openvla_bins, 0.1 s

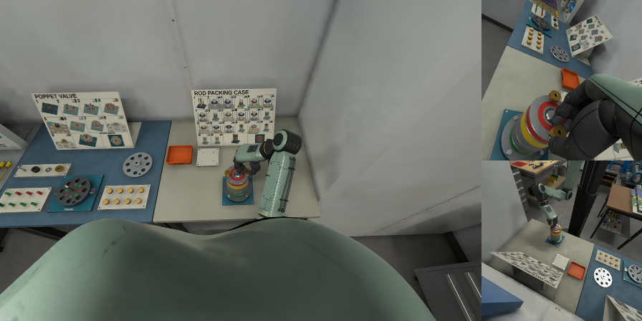R 23 41 853, 0 53 85, -92 -34 22, 17, tips 20 36 148, 31 70 150, 7 72 149, -14 52 67. Base. Head 34 58. Camera 945, 0 -53 -85

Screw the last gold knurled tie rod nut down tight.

128 128 129 128 134 138 4 128 128 128 128 128 128 128 128 128 128 128 128 128 128 128 128 128
